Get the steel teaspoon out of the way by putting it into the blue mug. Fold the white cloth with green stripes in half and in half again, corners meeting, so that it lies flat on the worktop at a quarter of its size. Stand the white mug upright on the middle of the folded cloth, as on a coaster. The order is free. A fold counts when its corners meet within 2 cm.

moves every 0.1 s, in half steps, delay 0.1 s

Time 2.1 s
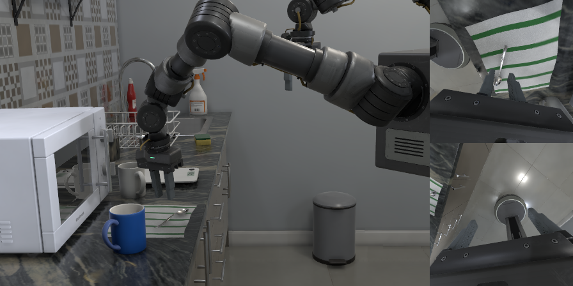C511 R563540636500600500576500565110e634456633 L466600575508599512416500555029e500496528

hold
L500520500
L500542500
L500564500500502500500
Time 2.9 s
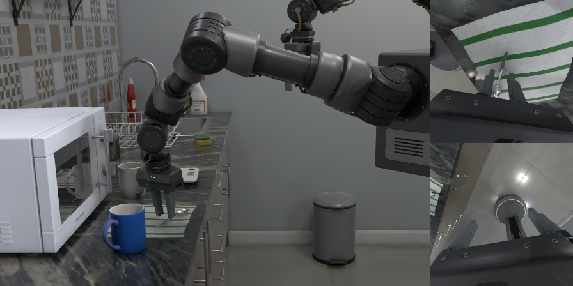C511 R563540636500600500576500565110e634456633 L466614575508599512417500555029e497503531

L500522498
L500512500
hold
hold
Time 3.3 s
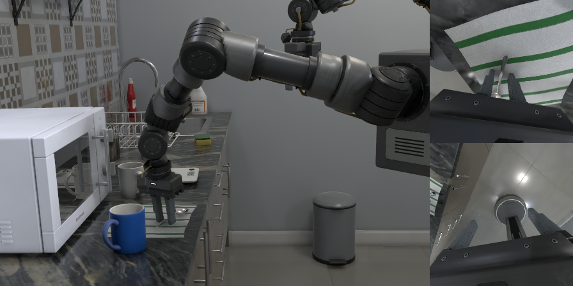C511 R563540636500600500576500565110e634456633 L466617575508599512417500555029e496506532

hold
L502500500
L502498500
L500496500
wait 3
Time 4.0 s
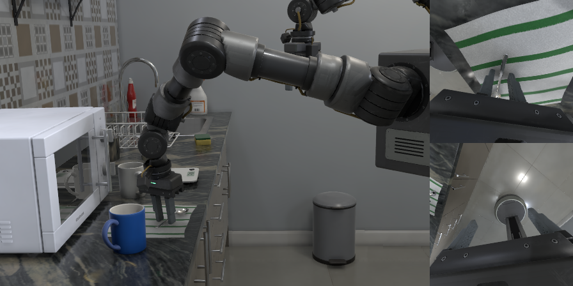C511 R563540636500600500576500565110e634456633 L466616575508599512417500555029e496506531

L502500500500500500471
hold
hold
hold
hold
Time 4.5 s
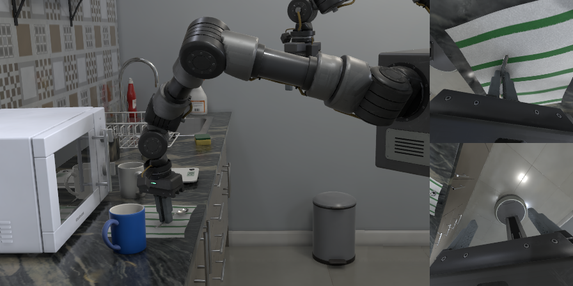C511 R563540636500600500576500565110e634456633 L466616575508599512417500555008e496506531

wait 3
L500478500
L499454496498500502500
L493426486492502508500
L486410470484506517500
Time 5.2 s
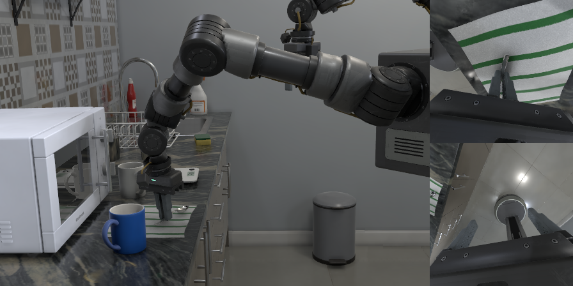C511 R563540636500600500576500565110e634456633 L466613575507599512417500555006e497503531

L476408452475510527500
L465418435467514536500e531434501
L462432424462516541500e524454495
L460442423462516543500e515474489
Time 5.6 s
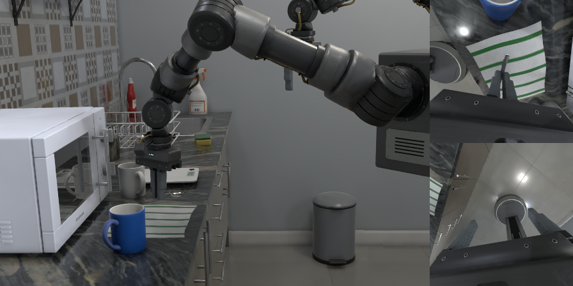C511 R563540636500600500576500565110e634456633 L462597567492600498420495560006e502490530

L460446423462514543500e509484488
L459444425461516545500e505492485
L459442425459516544500e502498484
L461442426459516544500e502498490
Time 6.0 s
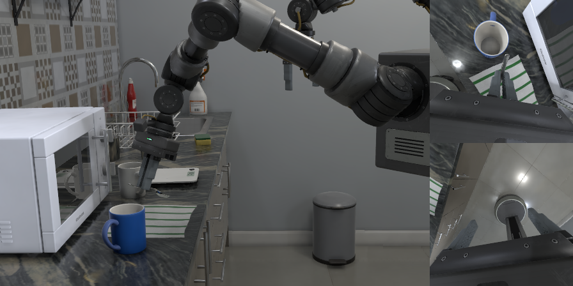C511 R563540636500600500576500565110e634456633 L454586553465591478429489569006e505486527

L461440426459514544500
L461440428462514543500
L465442435464514541500
L469450444467514536500e507488524
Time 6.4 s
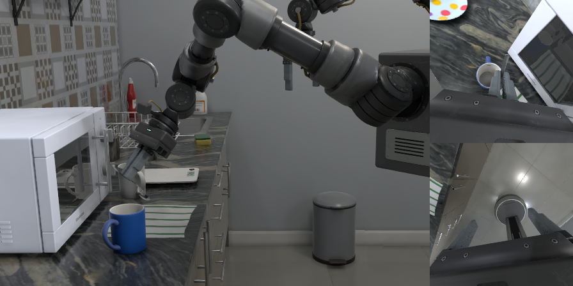C511 R563540636500600500576500565110e634456633 L446575539439569462439490579006e506485526

L479462458475510527500e505490526
L484472470484506519500
L493484484492502510500
L497494493
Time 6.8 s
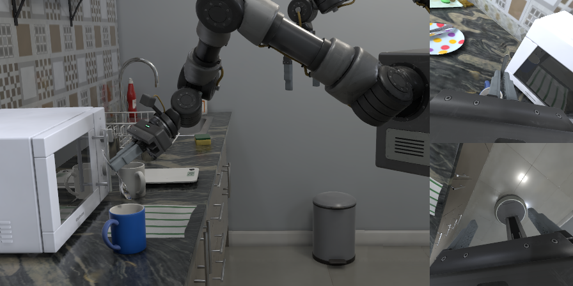C511 R563540636500600500576500565110e634456633 L442568530425549457447492584006e507483529

hold
hold
L503520503
L505540505
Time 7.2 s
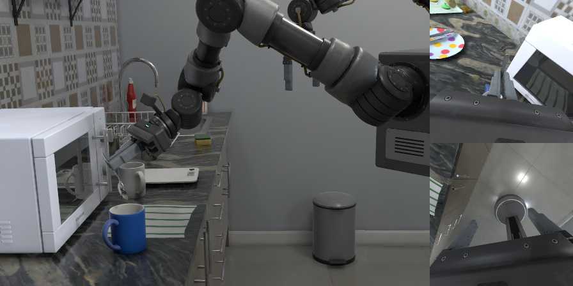C511 R563540636500600500576500565110e634456633 L441567529423547456447493585006e507483530

L507560506
L507568508500502500500
L507574508
L509572506
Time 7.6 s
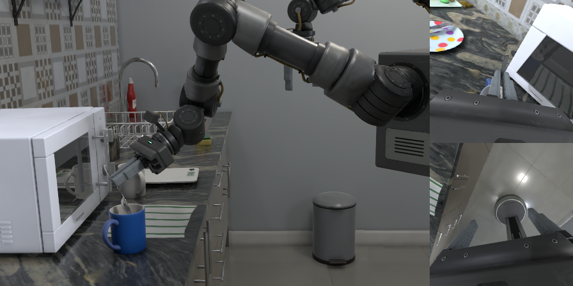C511 R563540636500600500576500565110e634456633 L443578530423547457448493585006e503489535

L507562504
L505548503
L503536503
L502528502
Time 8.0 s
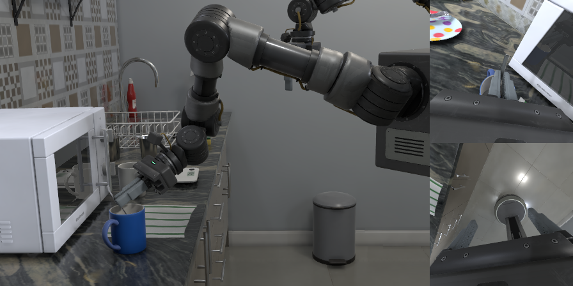C511 R563540636500600500576500565110e634456633 L443589531423547457448493585006e499498541

L502516500
L500506500500500500512
hold
L500498500
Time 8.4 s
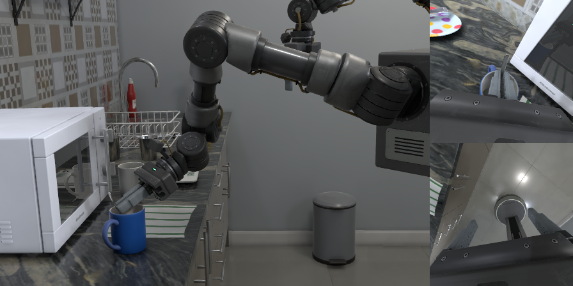C511 R563540636500600500576500565110e634456633 L444592531423547457448493585006e498502543

hold
hold
hold
L507482504
L517464508
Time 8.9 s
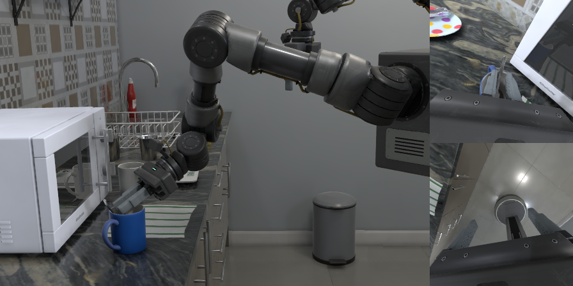C511 R563540636500600500576500565110e634456633 L444592531423547457448493585018e498501543

L528444512
L538440513501500496500
L559442513505502485500
L580450510512506474500
